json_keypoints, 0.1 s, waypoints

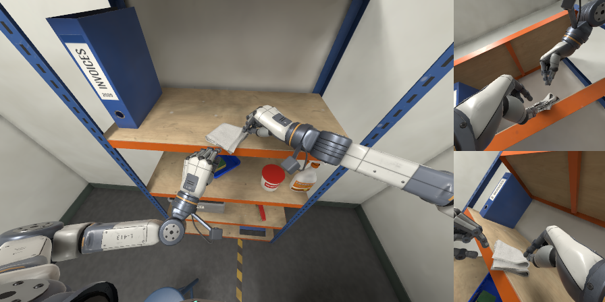R 480 -21 1369, 43 54 -72, 51 51 69, 0, tips 8 46 123, 18 47 124, 6 44 67, -10 41 61, -21 40 55. L 412 58 1319, 91 -33 -27, -26 6 -96, 7, tips 15 -31 124, 15 -62 125, 7 -43 74, -10 -40 66, -21 -39 60. Camera 119 7 1666, 67 6 -74, 8 -100 0
{"right": {"points": [428.2, -85.3, 1455.5, 475.1, -25.7, 1361.9, 485.3, -15.5, 1375.7], "thumb": [7.7, 46.4, 123.0], "index": [17.8, 46.6, 124.1], "middle": [6.2, 43.7, 67.2], "ring": [-9.9, 41.0, 60.6], "little": [-21.1, 40.2, 54.5]}, "left": {"points": [302.8, 98.0, 1350.7, 408.1, 59.3, 1305.9, 415.0, 57.6, 1331.5], "thumb": [15.1, -31.0, 124.3], "index": [15.3, -62.1, 125.4], "middle": [6.7, -43.1, 73.7], "ring": [-9.8, -39.8, 66.1], "little": [-20.9, -38.8, 59.8]}}

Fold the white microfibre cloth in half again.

{"right": {"points": [406.7, -105.8, 1437.5, 462.5, -35.8, 1356.9, 471.7, -27.8, 1372.7], "thumb": [14.3, 46.7, 122.6], "index": [18.7, 47.4, 125.0], "middle": [6.2, 43.6, 71.2], "ring": [-10.0, 40.4, 64.1], "little": [-21.3, 39.7, 57.9]}, "left": {"points": [303.6, 104.6, 1349.0, 407.7, 63.4, 1303.8, 414.6, 61.3, 1329.7], "thumb": [15.3, -30.6, 124.3], "index": [15.4, -62.6, 125.4], "middle": [6.6, -43.2, 73.0], "ring": [-9.8, -40.3, 65.7], "little": [-20.6, -38.7, 59.9]}}
